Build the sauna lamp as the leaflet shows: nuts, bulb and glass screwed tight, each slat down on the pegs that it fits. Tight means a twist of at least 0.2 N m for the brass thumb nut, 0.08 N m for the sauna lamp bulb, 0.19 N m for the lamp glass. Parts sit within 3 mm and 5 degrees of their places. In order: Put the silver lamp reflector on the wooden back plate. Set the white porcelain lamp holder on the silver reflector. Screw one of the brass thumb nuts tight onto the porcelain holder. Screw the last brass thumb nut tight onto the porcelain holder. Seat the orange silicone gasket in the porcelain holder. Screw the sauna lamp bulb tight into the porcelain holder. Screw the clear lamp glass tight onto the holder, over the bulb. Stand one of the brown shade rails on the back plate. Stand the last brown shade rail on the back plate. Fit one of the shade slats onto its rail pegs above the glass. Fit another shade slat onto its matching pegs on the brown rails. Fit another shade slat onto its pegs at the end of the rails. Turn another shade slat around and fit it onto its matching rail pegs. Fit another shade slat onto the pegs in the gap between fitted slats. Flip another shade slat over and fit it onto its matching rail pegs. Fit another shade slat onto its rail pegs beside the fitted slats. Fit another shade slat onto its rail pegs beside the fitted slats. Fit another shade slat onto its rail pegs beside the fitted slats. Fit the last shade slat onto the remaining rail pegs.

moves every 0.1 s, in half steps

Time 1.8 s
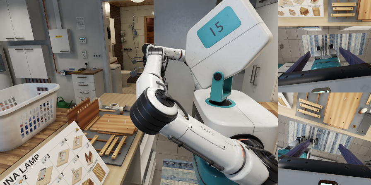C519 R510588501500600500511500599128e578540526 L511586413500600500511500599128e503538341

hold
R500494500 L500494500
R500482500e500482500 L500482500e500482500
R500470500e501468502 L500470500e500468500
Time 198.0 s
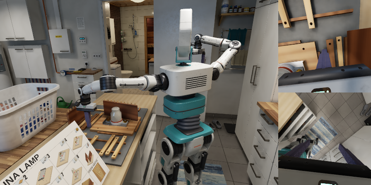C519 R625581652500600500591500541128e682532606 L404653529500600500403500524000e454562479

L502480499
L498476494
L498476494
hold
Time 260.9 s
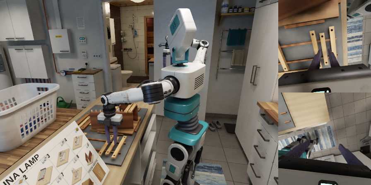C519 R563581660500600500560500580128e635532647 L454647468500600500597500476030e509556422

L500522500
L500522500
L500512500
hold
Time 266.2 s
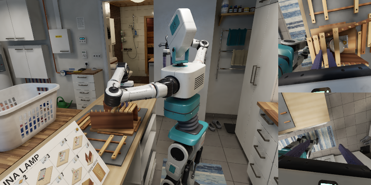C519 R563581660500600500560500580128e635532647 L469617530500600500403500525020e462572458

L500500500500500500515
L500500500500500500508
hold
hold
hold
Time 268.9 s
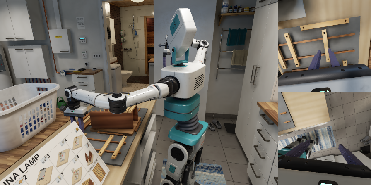C519 R563581660500600500560500580128e635532647 L401642482501600500403501524032e468578448

L487532493
L496516501
hold
hold
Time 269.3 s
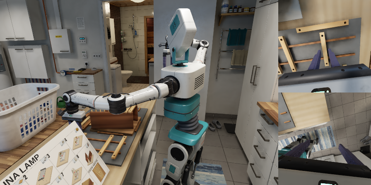C519 R563581660500600500560500580128e635532647 L400646481500600500403500524032e468579449

hold
hold
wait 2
L501504502
L502508503
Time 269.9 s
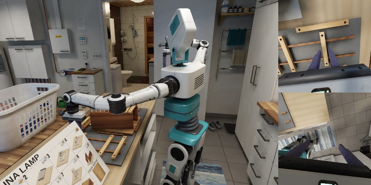C519 R563581660500600500560500580128e635532647 L400646481500600500403500525032e468579449

L501512502
L500518500
L500520500
L500518500
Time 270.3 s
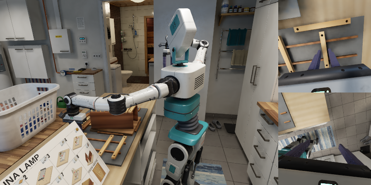C519 R563581660500600500560500580128e635532647 L400650481500600500403500524032e468580449

L500510500
hold
hold
L500500500500498500478
hold
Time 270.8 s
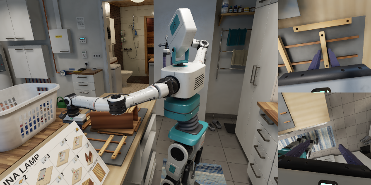C519 R563581660500600500560500580128e635532647 L400651481500600500403500524031e468580449

hold
hold
hold
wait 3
L500488500
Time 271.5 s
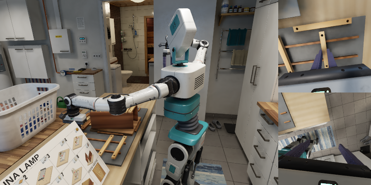C519 R563581660500600500560500580128e635532647 L400651481500600500403500524020e468580449

L500472500
L501448502
L504424505
L513406510
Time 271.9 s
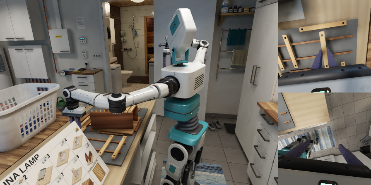C519 R563581660500600500560500580128e635532647 L401637482500600500403500524020e468578449

L524398517
L536400530
L549408540500502497500
L560418547
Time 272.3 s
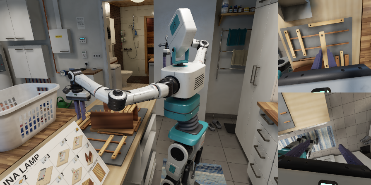C519 R563581660500600500560500580128e635532647 L410615489499600500403499524020e468574449

L569430555
L577448562e498486504
L583464567e500480500
L588482571e500482503
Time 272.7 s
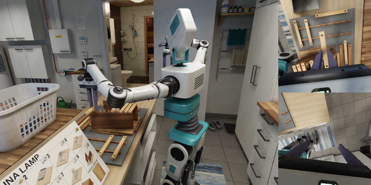C519 R563581660500600500560500580128e634532647 L427605503499600499403499524020e468570449

L591498571
L590510572
L591514574
L591514574
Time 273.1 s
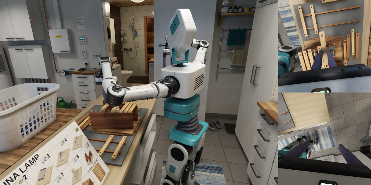C519 R563580660500600500560500580128e634532647 L447606519499600499403499524020e466569452

L588516571
L577522562
L561526549
L538528529
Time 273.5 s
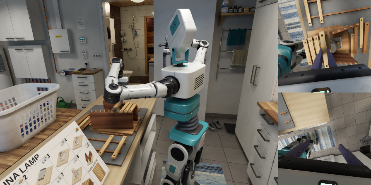C519 R563581660500600500560500580128e634532647 L461611531500600499403500524020e462569460

L514526512
L504516505
L501506502
hold
hold
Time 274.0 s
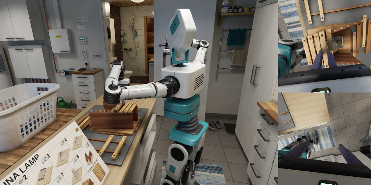C519 R563581660500600500560500580128e634532647 L462614532500600500403500524020e461570460

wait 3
L499502498
L498504497500502500500
L499508498
L500512500
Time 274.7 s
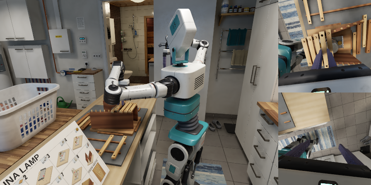C519 R563581660500600500560500580128e635532647 L462615531500600500403500525020e462570460

L500514500
L500512500
hold
L500502500
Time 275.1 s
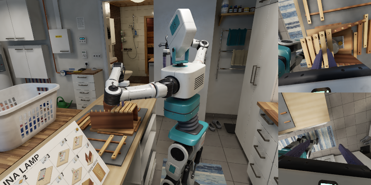C519 R563581660500600500560500580128e634532647 L462617531500600500403500525020e462571459

hold
hold
L500500500500500500514
L500500500500500500508
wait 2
